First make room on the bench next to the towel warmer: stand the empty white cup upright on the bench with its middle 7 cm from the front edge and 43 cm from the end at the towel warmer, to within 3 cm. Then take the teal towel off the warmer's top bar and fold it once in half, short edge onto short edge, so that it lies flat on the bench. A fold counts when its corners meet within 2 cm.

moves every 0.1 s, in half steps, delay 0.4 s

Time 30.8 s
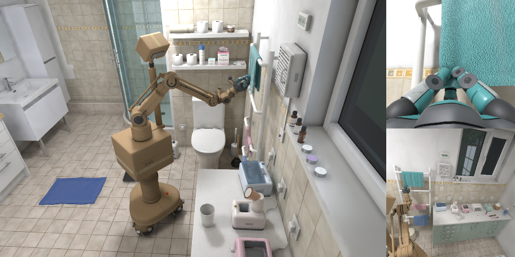C533 R593669674574433510544537418007t500489620i513507622m486508622e457661657

hold
hold
hold
hold
hold
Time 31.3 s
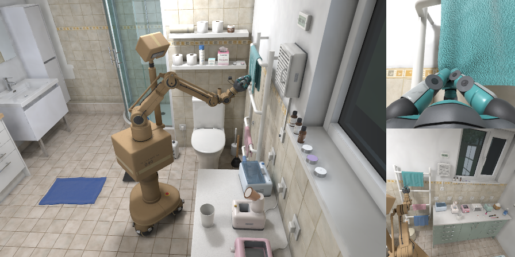C533 R593669674574433510544537418001t500491619i508505619m488507621e457661657

R475480498499500508500
R449460494499500516500
R425444491499500523500
R421442489498500527500
R427440493497500528500
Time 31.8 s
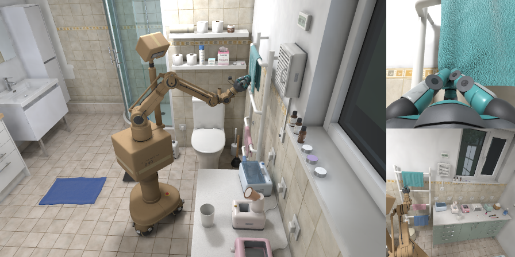C533 R593669674574433510544537418001t500491619i508504619m488507621e457661657

R442450496497500522500
R469474498
hold
hold
R500498500
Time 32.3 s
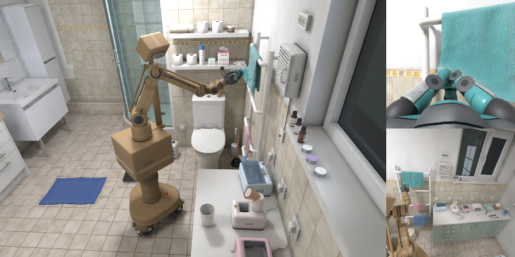C533 R576655672587451510535544417001t500491619i508504619m488507621e433644654

hold
hold
hold
hold
hold
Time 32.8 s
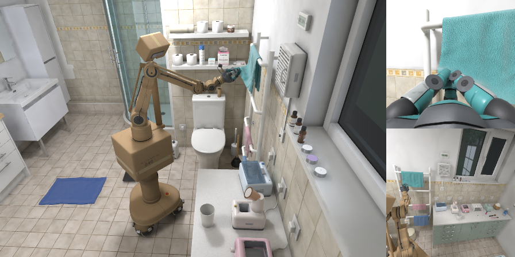C533 R574653672588453511534545417001t500491619i508504619m488507621e427641654

hold
hold
hold
hold
hold
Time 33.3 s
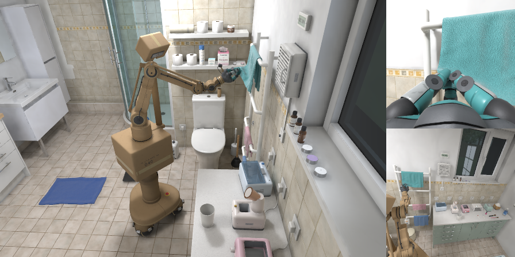C533 R574654672588453511534544417001t500491619i508504619m488507621e427641654

hold
hold
hold
hold
hold
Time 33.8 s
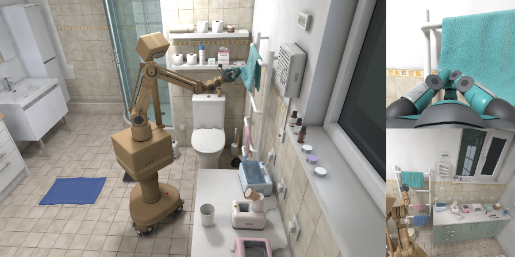C533 R574654672588453511534544417001t500491619i508504619m488507621e427641654

R512506470499504504500
R522510440499510510500
R526504414499514516500
R519492403498514518500
R506474397499516523500
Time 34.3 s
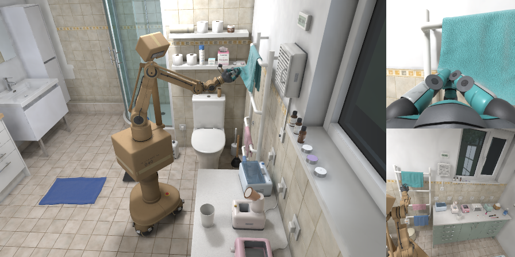C533 R574654672588453511534544417001t500491619i508504619m488507621e427641654

R492456394499518529500
R466440409500516532500
R439430428500512532500
R421426445502510532500
R412424455503508530500
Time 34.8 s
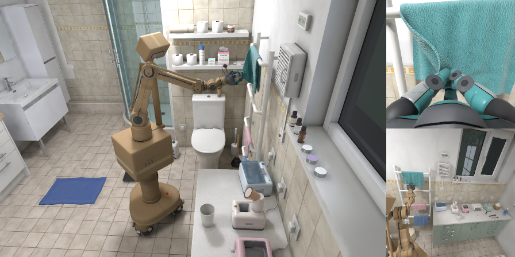C533 R578652649595468500516548413001t500491619i508504619m488507621e424640650

R408430466503508530500
R405436474503506530500
R404446486502504532500
R400454497502502532500
R400462504502502532500t500520483
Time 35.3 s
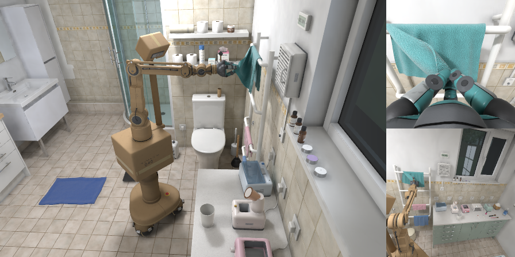C533 R561634633599496490493550414001t500491619i508504619m487507622e401635649

R401464506504502533500
R401466506504502533500i479488478
R401472506504502533500i479488478
R403494507505502537500i479488478
R408516504504502541500i479488478
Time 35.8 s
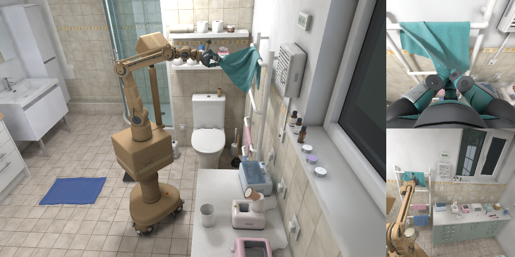C533 R536622632596525488477548415001t500491619i508504619m487507622e381635651

R417536505505502544500i479488478
R422548502505500544500i479488478
R427556499503498543500i479488478
R436564496500496544500i479488478
R470574490492488539500i479488478
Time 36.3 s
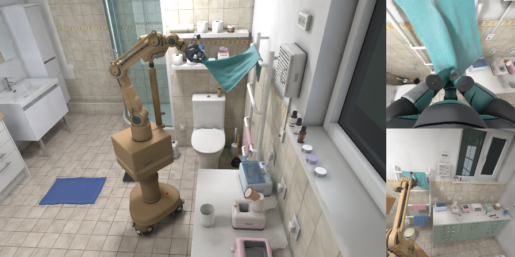C533 R511620634583555488461541418000t500491619i507504619m487507622e372637652

R504586482483480532500
R527592475481472527500
R533590475479468527500
R538590472479462527500
R541592471479460527500
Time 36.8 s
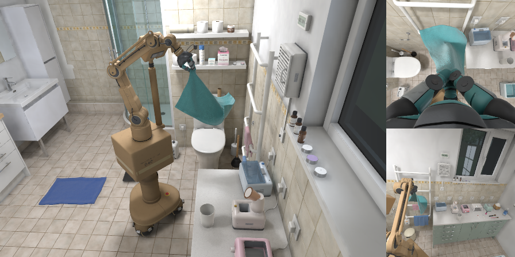C533 R496637633559580491454524415000t500492618i507504619m487507622e369638653

R544592468481456527500
R546588467482452530500
R549580465486446531500
R552574462488442532500
R552564462490440532500i479488478
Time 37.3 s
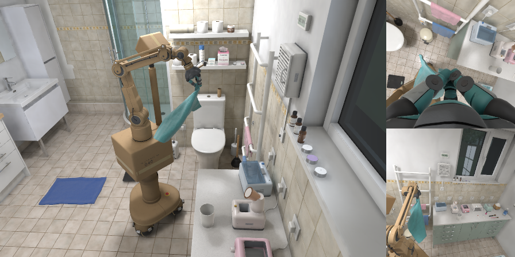C533 R505661626542590491480499402000t500492618i507504619m487507622e377636653

R550552462492440531500
R547538465495444528500i479488478
R544530468498448525500
R536522474501454521500i479488478
R530516478501462517500
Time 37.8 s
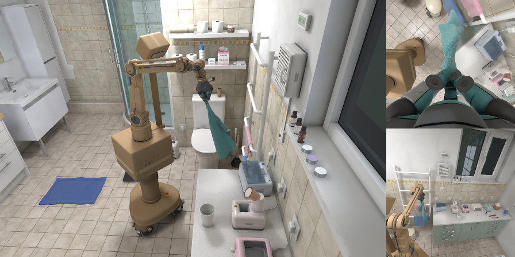C533 R517680617519598496531490406000t500492618i507504619m487507622e400635648

R517508487501478511500
hold
hold
hold
hold
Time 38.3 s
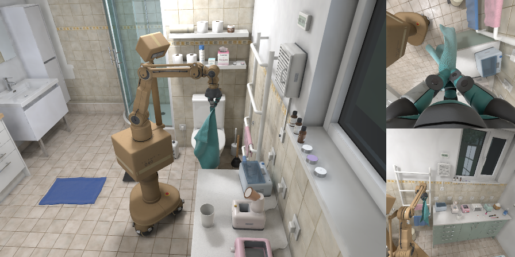C533 R527687609501600499568499426000t500492618i507504619m487507622e421639641

hold
Ri479488478
hold
R500498500
hold
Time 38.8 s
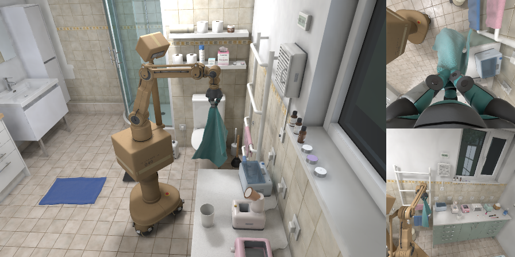C533 R527687609500600500568500427000t500492618i507504619m487507622e423640640

hold
hold
hold
hold
hold
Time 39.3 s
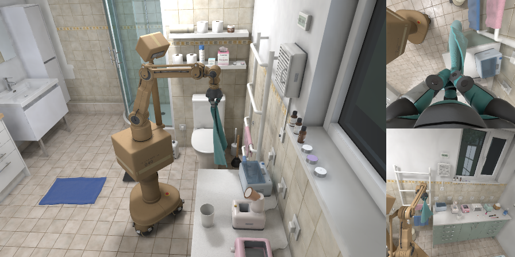C533 R527687609500600500568500427000t500492618i507504619m487507622e423640640

hold
hold
hold
Ri479488478
hold
